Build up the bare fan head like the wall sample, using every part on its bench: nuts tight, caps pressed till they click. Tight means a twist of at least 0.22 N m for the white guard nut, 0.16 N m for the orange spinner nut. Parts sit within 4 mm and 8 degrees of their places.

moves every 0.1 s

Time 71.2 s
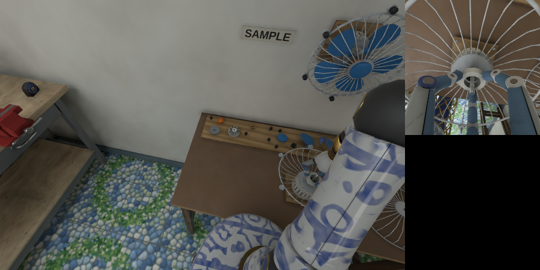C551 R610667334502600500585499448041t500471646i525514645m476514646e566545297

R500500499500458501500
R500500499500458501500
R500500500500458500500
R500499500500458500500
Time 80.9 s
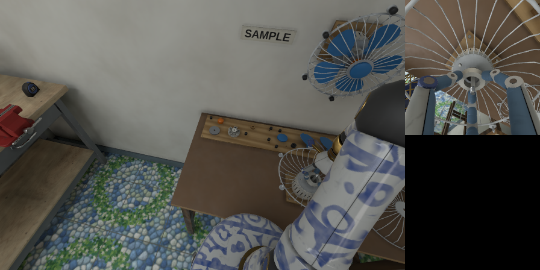C551 R609667334501600502600499501041t500471646i524513645m475513646e566545296

R500500501500458500500
R500500501500458500500
R500500501500459501500
R500499500500459501500
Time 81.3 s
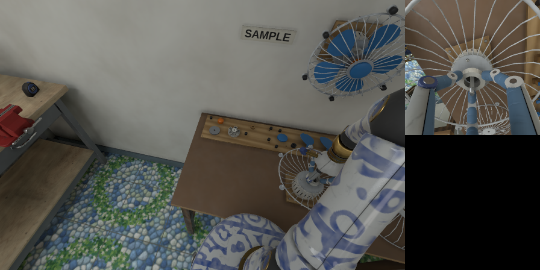C551 R609667335499600502581500559041t500471646i524513645m475513646e570545294

R500499500500458500500
R500500500500458500500
R500500500500458500500
R500500500500458500500
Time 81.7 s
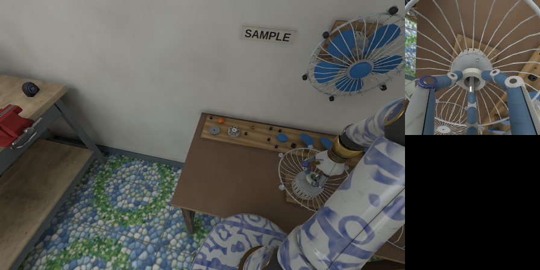C551 R608667334499600501538500592041t500471646i525513645m475514646e573545291

R500500499500458500500
R501500499500458500500
R501500500500458500500t501516494m513494495
R500500500500459500500
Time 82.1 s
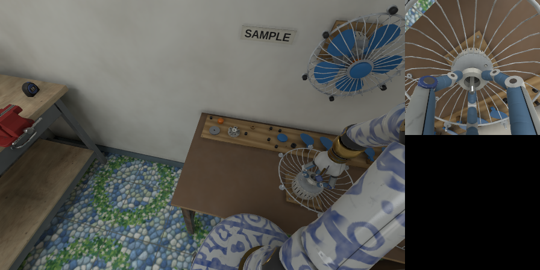C551 R608667334498600500469500595041t500471646i525513645m475514646e577545288

R499500500500458500500
R500500499500458500500
R500500499500459500500
R500500500500459500500
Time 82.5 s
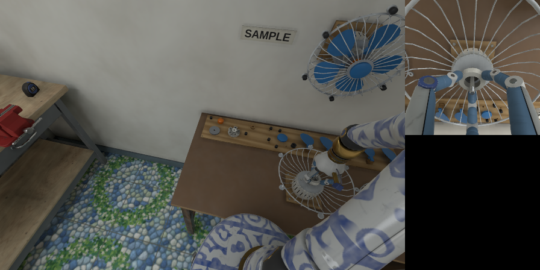C551 R608667333499600499419500559041t500471646i525513645m475514646e580545285

R500500500500458500500
R500500500500458500500
R499500500500458500500
R499499500500459500500
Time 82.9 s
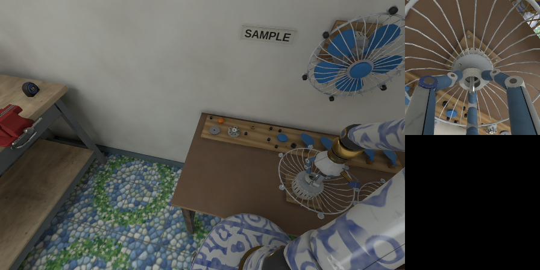C551 R609667333500600498400500500041t500471646i525513645m475514646e584546282

R500500500500458500500
R500500500500458501500
R500500500500458501500
R501499500500458500500t501516493i483485491m514493494
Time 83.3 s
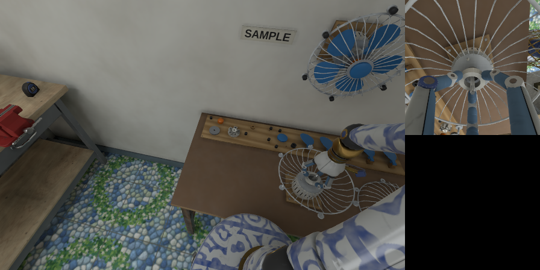C551 R609667333500600498419499441041t500471646i525513645m475514646e588548279

R501499500500461500500
R500500500500468500500
R499500500501477500500t501516494i484486492
R499500500500488500500
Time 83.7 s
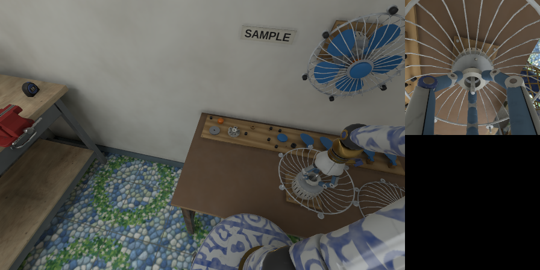C551 R609667333501600499451500413041t500471645i525513646m475514646e592549276

hold
R500500500
Rt501516494i483485491
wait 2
R500504500
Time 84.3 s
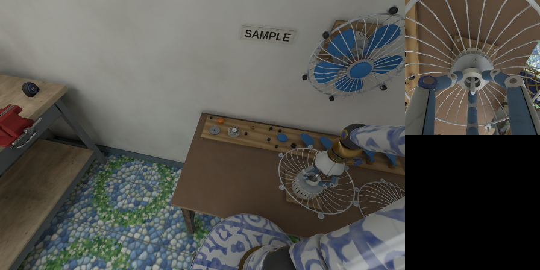C551 R609667333501600498452499412041t500471645i525513646m475514646e592549276

R501508499
R501508499
R501506500500502500500
R500504500500514500500t501515494i484486492
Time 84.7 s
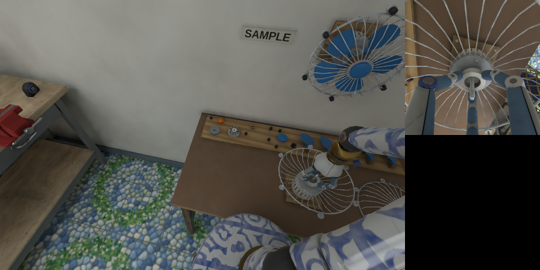C551 R610670333501600498451499413041t500471645i525513646m475515645e593550277

R500504500500529500500t501514494
R500504500500543499500t501515494i483487492
R501504500500553499500
R501504500500557500500
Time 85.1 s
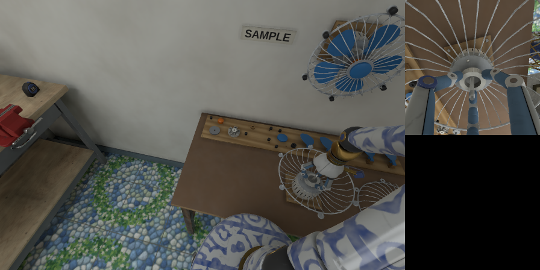C551 R610670333500600499411499454042t500471645i526512646m476515645e589548280

R501504501499558500500
R500504501499559500500
R500504500499559500500t501515495i482488493m512490495
R501503499499558500500
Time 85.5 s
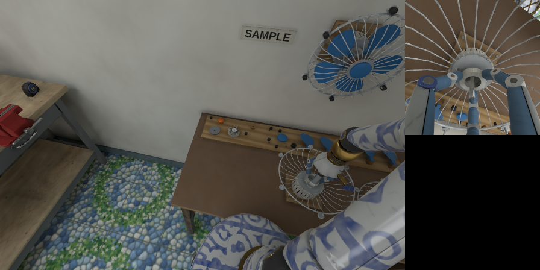C551 R609670333498600499407499537042t500471645i527512646m476515645e584547284

R500503499499558500500t501515495i480488492
R500504500499558499500t501515494i479487490m512489494
R500504500499559500500t501515494
R500504500499559500500t501515494i481488491m513489494
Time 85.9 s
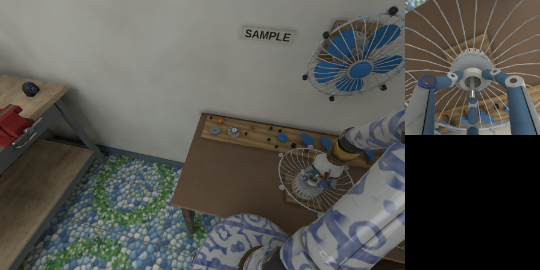C551 R609670333498600501467499594041t500472645i526513646m476515645e578546289

R500504500499558500500t501514495
R500504500499558500500
R500504500500559501500
R500504499500559501500
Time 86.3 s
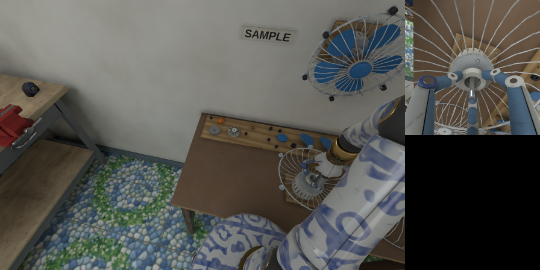C551 R609670334499600502550499587041t500471645i526513646m475515645e572546293

R499504500500558501500t501515495i480488491
R499504500500559501500
R500504500500558501500
R500504500500558500500
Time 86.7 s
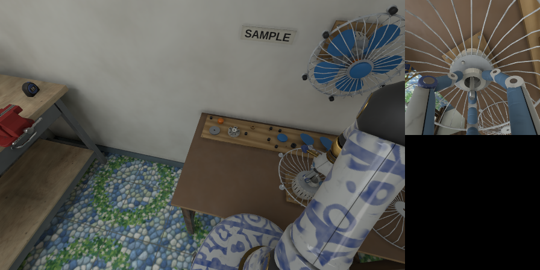C551 R609670335500600502595499530041t500471645i525514646m475515645e567546298

R499504501500558500500
R499504501500559500500
R499504501500559501500
R499504501500558500500
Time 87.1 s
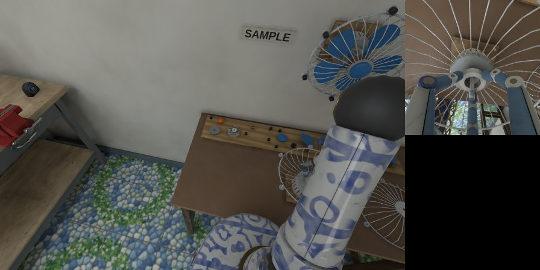C551 R610670334502600501585499447041t500472645i525514646m475515645e562548303

R499505500500558500500t501514495i482488492
R499505500501559500500e491506511
R500505500501559500500
R499505500500558500500
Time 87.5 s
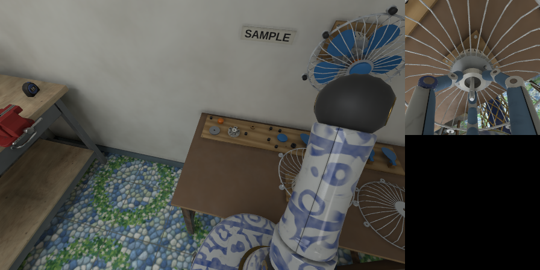C551 R610670334501600500516499401041t500472645i525514646m475515645e557550308

R499505501500558499500t501514495i481488491
R500505501500559499500t501514495i482488492
R501505501500557499500
R501504501500544500500
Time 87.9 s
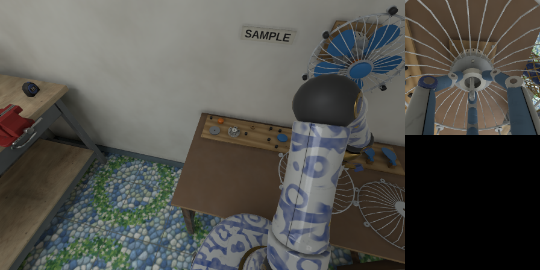C551 R610670333500600498436499423041t500472645i525514646m475515645e551554313

R500504501500530500500
R500504501500516499500
hold
hold
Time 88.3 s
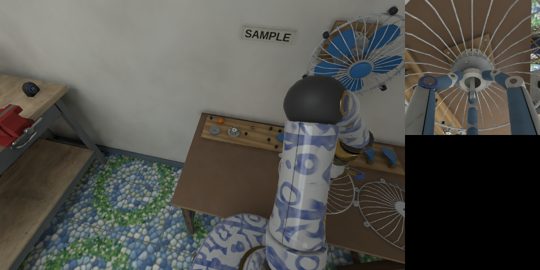C551 R610670333500600499412499452041t500472645i525514646m475515645e549556315

R500498500499493500500
R500492500499485500500
R500492500500474500500t501514495i481487491m516491493
R499496500500464500500
